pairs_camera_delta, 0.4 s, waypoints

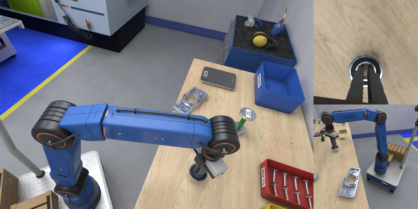R 165 270 703, -7 67 74, 42 69 -59, 9. Camera 731, 6 -67 -74

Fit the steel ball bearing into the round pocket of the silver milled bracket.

position x=+2 y=-11 z=-12 grip=+16
